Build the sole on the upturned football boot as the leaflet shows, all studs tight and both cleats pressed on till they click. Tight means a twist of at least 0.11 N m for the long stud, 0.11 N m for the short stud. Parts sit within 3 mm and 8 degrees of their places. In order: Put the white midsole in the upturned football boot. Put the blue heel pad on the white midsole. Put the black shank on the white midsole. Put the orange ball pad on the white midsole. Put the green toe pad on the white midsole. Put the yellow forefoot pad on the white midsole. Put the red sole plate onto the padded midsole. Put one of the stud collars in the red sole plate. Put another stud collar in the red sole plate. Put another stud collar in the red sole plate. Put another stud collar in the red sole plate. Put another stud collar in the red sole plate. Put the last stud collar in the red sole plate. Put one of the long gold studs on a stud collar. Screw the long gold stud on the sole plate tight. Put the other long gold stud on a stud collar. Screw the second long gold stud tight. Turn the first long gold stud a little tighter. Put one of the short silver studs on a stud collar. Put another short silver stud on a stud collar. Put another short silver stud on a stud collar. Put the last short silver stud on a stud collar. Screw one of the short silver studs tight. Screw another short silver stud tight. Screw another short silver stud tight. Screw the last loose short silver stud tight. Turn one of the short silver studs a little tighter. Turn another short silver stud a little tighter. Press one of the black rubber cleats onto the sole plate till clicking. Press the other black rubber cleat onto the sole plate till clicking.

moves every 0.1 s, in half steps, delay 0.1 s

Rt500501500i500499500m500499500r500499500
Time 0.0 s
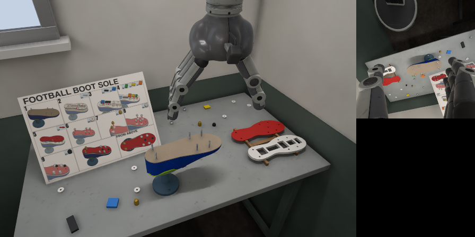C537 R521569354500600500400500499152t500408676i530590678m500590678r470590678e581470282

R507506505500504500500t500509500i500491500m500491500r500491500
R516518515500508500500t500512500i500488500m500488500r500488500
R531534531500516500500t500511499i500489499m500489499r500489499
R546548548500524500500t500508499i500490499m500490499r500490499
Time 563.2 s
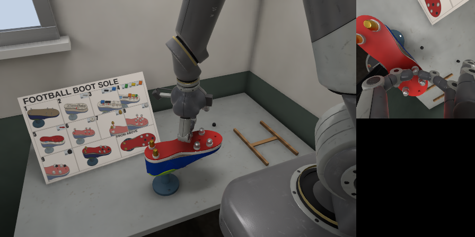C537 R509621392504599511530488595009t500482657i530616665m500515660r470616664e531474329

R501502499500540500500t500503499m500494498r500499501
R500502500500538500500i500504497m500493497r500497502
R500500500500538500500r500496503
R500500500500538500500t500503499i500502498m500492497
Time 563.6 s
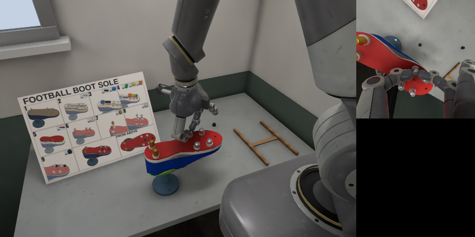C537 R509621392507599510556488582009t500483657i530616664m500515660r470616664e527475327

R499502499500538500500r500498502
R501502499500538500500t500505498m500491496r500498501
R501502499500538500500i500496503r500498501
R500502500501538499500i500494504m500490495
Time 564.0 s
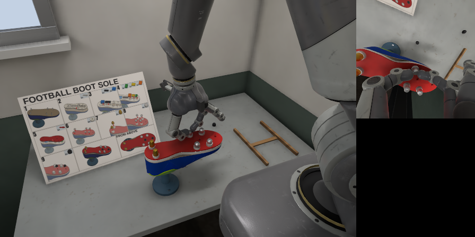C537 R509621392509599507577488562009t500483657i530618663m500514660r470613666e524477326

R500504500501538499500t500506497i500494504m500489494r500498501
R500502500500540500500i500496503m500488494r500498502
R500502500500540500500t500507497i500496502m500487493r500497502
R500502500500538500500e475512493
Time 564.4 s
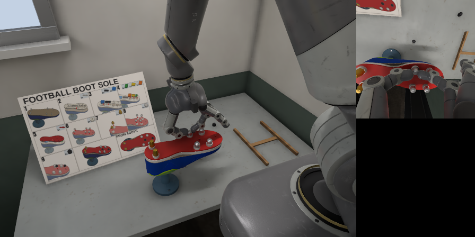C537 R509621392511599505592488537009t500483657i530612667m500514660r470611668e520479325

R503502500500538500500t500508496i500496502m500486492r500497501
R503502500500538500500m500485492r500498501
R501502501500540500500t500509496i500498502m500484491r500498501
R501502501500540500500t500509495i500497502r500498502
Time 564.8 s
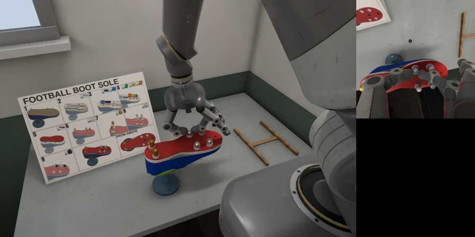C537 R509621392512599501599488509009t500483657i530607669m500515660r470607669e515481324

R503504500500538500500t500510495m500483490r500497502
R503504500500540500500
R503504503499540499500t500511494i500497501m500481488r500497502
R504504502499540499500
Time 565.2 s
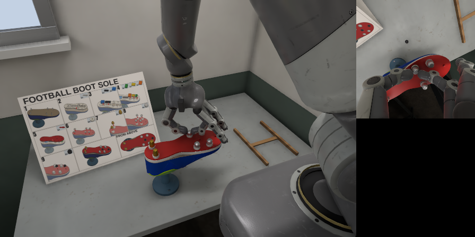C537 R509621391511599498597488480009t500483657i530605671m500515660r470605671e512483323

R504502502500538500500t500512494i500497502m500480488r500497501
R504502502500538500500
R504502502500540500500t500513493i500497502m500479487r500497501
R504502502501540499500
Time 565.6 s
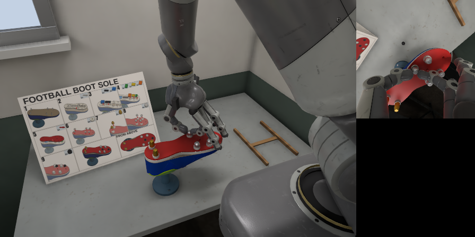C537 R509621391510599494589488456008t500483658i530602673m500514660r470602673e509486323

R504502502501538499500t500514492i500497501m500479486r500497502
R504502502500538500500
R504504502499540499500i500497501m500477485r500497502
R506504500499532499500
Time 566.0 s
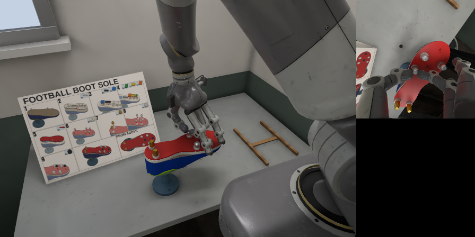C537 R509621391508599492570488430008t500483658i530598674m500514660r470599675e506488322

R506502500500522500500i500498501r500497501
R500500500500492500500
hold
R500500500500494500500
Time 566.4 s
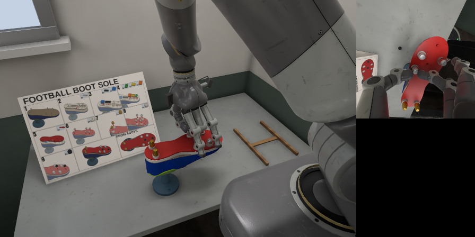C537 R509621391507599490559488420008t500483658i530596675m500514660r470596676e504489322

hold
hold
Rt500508496m500488493
Rt500500499m500499500
Rt500498500m500501500
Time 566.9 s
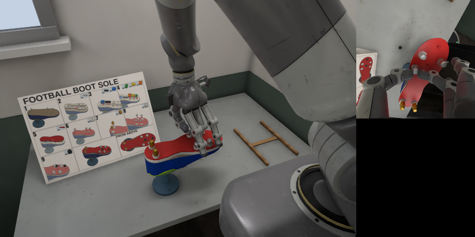C537 R509621391508599491564488424008t500483658i530596675m500514660r470595676e505489322

Rt500497500m500503500
Rt500496500m500505500
hold
Ri500513493m500503500r500513493
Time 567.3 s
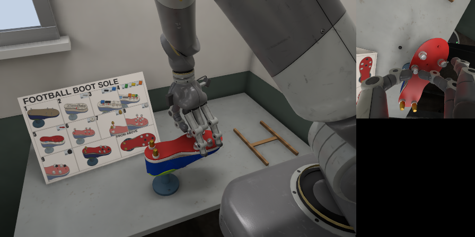C537 R508621391508599491564488424013t500480658i530596675m500516660r470595676e505489322

Ri500520488r500517491
Ri500520488r500517490
Ri500516489r500515490
R501494499500492500500i500511492r500513490
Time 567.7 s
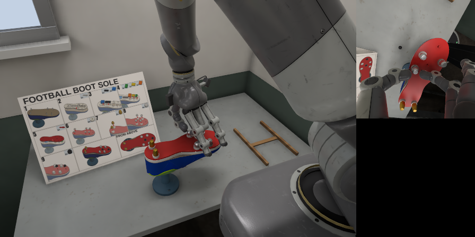C537 R508621391508599491564488424017t500478657i530615664m500519660r470611667e505489322

R503484500500478500500r500511492
R504482499500452500500i500504497
R506488500500420500500
R506496500500400500500r500501499
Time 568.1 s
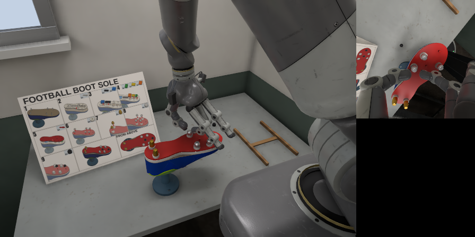C537 R509618391509599493577488438018t500478657i530624658m500519661r470624658e508486321

R507498502500394500500
R507498502500394500500
R507498502500394500500
R508500500500394500500
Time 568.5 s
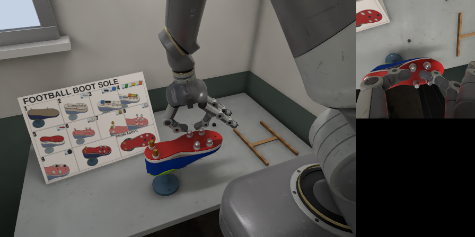C537 R510618392512599501599488512018t500478657i530625657m500519660r470625657e518479323

R508500500500394500500
R508500500500396500500
R508500500500398500500
R508500500500402500500
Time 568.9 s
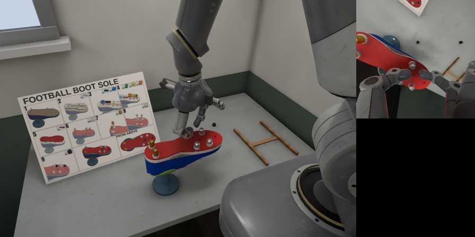C537 R512618392506599510550488586018t500478657i530625657m500519660r470625657e530474326

R508500500500408500500
R507498502500412500500
R507498502500418500500
R507500502499422501500
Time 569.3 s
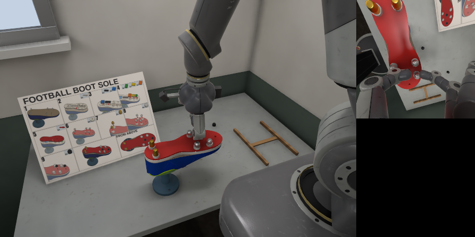C537 R514617392499599512483488598018t500478657i530625657m500519660r470625657e540471329

R507500502499422501500
R507500502500422500500
R507500502500422500500
R507500502499422501500
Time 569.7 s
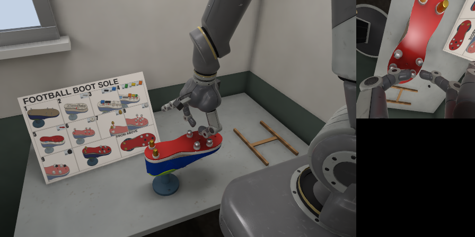C537 R515618393492599509430488571018t500478657i530625657m500519660r470625657e546470333

R507500505499422501500
R508500503500422500500
R507500502500418500500
R506500503500414500500
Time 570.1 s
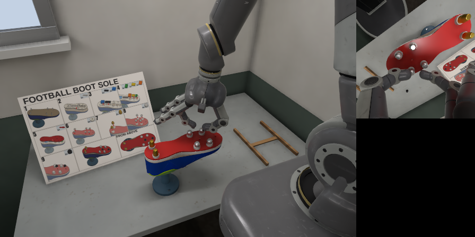C537 R516618393488599503402488518018t500478657i530625657m500519660r470625657e551471337

R505502506500410500500
R507502505500406500500e503508524
R506500503500402500500
R506500503500398500500
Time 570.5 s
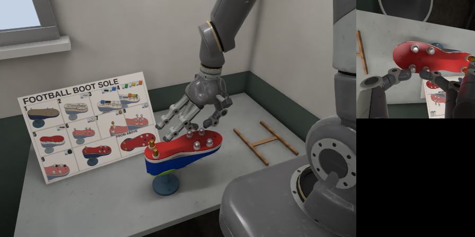C537 R518618394489599495414488450018t500478657i530625657m500519660r470625657e553472342

R506504503500398500500
R506508503499404499500
R504510502499424499500
R501516501500462500500
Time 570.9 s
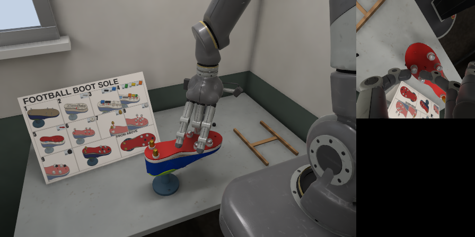C537 R519618394495599489464488407018t500478657i530625657m500519660r470625657e554474347

R500516500
R501510499
hold
R500500500500500500500
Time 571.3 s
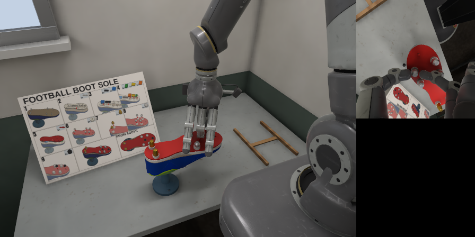C537 R519621394497599488480488403018t500478657i530625657m500519660r470625657e554475351

hold
hold
Rt500505501m500494500
hold
Rt500505500
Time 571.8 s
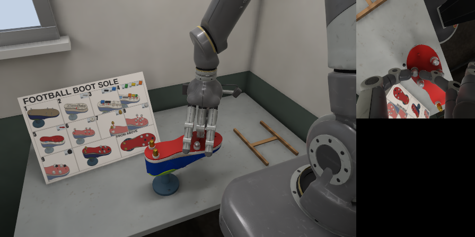C537 R519621394497599488481488403016t500479658i530625657m500518661r470625657e554475351

Rt500501499m500497498
Rt500506496i500497502m500488493r500495504
Rt500511493i500494505m500480487r500493506
Rt500513492i500492506m500478486r500493506
Ri500492506m500480488r500492506
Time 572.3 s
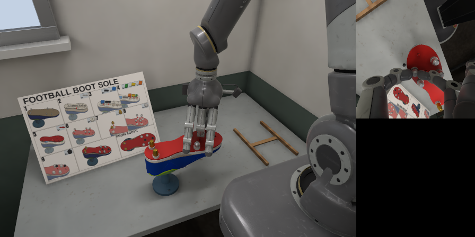C537 R519621394497599488481488403009t500482658i530620661m500514659r470620661e554475351

Rt500514492i500492506m500479488r500492506
Ri500492505m500478487r500492506
Rt500515491i500492505m500477486r500492505
R500500500500502500500i500492505r500492505
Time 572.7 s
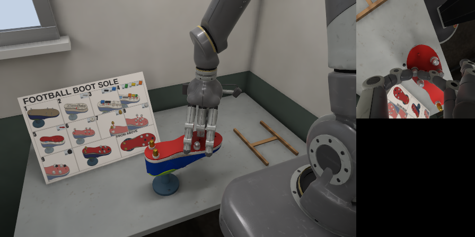C537 R519621394497599488481488403009t500482658i530612667m500513660r470612667e554475350

R500500500500506500500i500492505r500492505
R499500499500512500500i500492505r500492505
R499500499500520500500i500491504
R499500499500530500500
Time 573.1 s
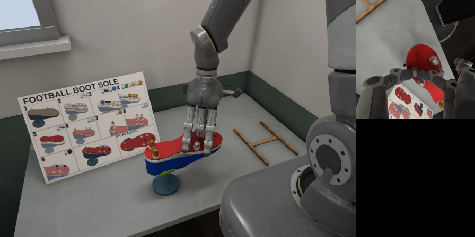C537 R519621394497599489474488404008t500482658i530601673m500513660r470601674e554475350

R499500499500536500500i500495502
R499500499500538500500
R499500501500538500500
R499500501500538500500
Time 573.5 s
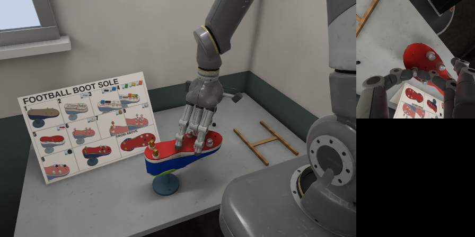C537 R519621394494599490452488413008t500482658i530595676m500513660r470599675e553475349

R499500501500538500500
R499502501500538500500
R499502501500538500500
R499502501500538500500
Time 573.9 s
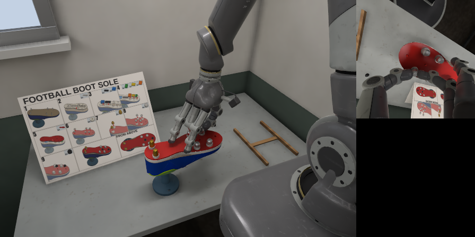C537 R519621394491599493426488433008t500482658i530595676m500513660r470599675e553474347

R499502501500538500500
R500502503500538500500
R500502503499538501500
R500500503500538500500
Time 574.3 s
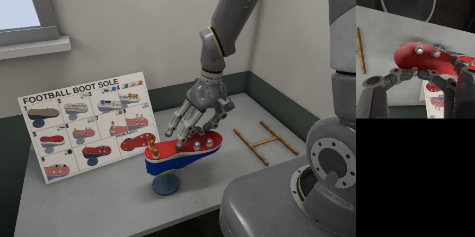C537 R519621394489599495412488454009t500482658i530595676m500513660r470599675e552473345

R500500503500540500500
R500502503500540500500
R500502503500534500500e488500492
R500502503500524500500
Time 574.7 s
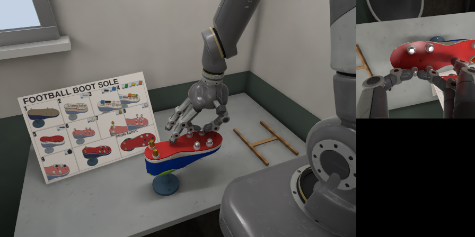C537 R519621394488599499402488485009t500482658i530595676m500514660r470599675e552473343

R501502501500516500500
R501502501500514500500
R500500500500498500500
hold
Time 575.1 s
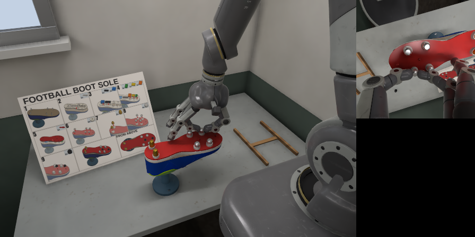C537 R519621394488599500401488496009t500482658i530595676m500514660r470599675e550472342

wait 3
Rt500512493m500482490
Rt500504498m500494497
Rt500499500m500501500
Rt500498500m500502500
Rt500496500m500504500
Rt500496500m500504500
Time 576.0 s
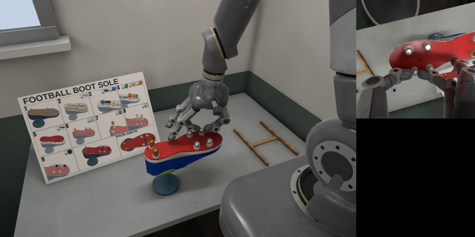C537 R519621394488599500401488492011t500480658i530595676m500515660r470599675e551472342

Rt500496500
Rt500499500i500511494m500503500r500510494
hold
Rr500508495
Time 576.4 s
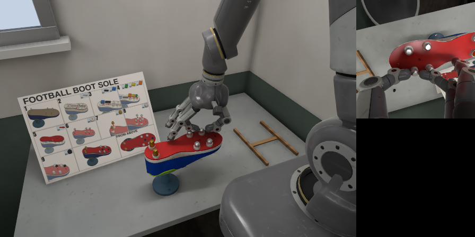C537 R519621394488599500401488493018t500477658i530600674m500518660r470603673e550472342

R500498500i500504498
R500486500500496500500
R501476499500486500500i500504498r500503498
R506480486500456500500t500501500i500510494r500509493
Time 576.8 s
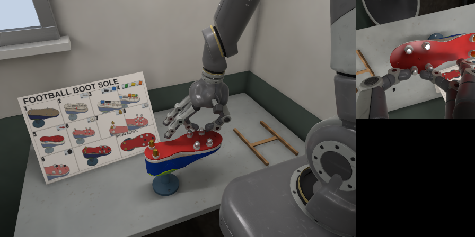C537 R519620394488599500401488491019t500477658i530606670m500519660r470608669e551472341

R510490475499424499500i500514491r500512491
R513496470499412499500i500512491r500512491
R513498470500410500500i500508493m500499500r500508494
R512498468500408500500i500504496r500504496
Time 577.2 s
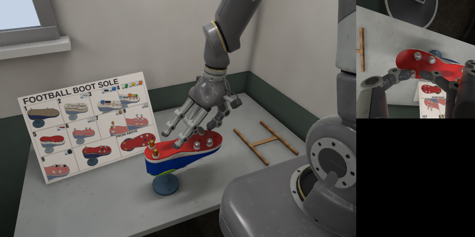C537 R521617390490599494417488446018t500478658i530620661m500520660r470620661e554471339

R512500468499412499500i500503497r500502498
R510508472499424499500i500503497
R507514478499440499500
R503518489499466499500i500503497
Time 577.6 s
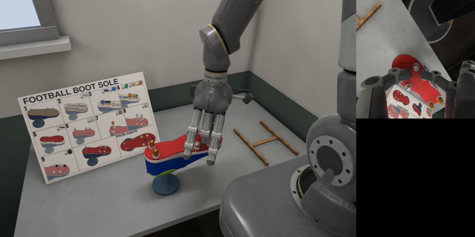C537 R523617383496599489467488406017t500478658i530617663m500519660r470624657e556470339

R500516497500490500500i500505496
R500510500
Ri500505496
R500500500i500505496
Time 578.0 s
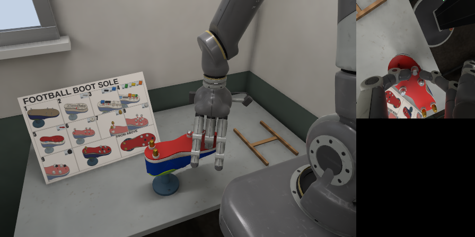C537 R524621381498599488482488402017t500478658i530620661m500519660r470625657e555471341

Ri500504496
Rt500505500m500496500
Ri500503497m500495500
Rt500505500m500495500
Rt500499499m500495500
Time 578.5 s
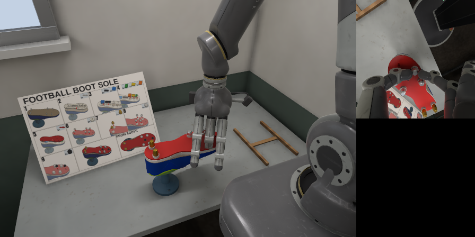C537 R524621381498599488482488402011t500481659i530620661m500515660r470625657e555471341

Rt500499499m500495500
Rt500503497m500495497r500499501
Rt500504498i500502498r500496504
Rt500505498i500501499m500496497r500494505
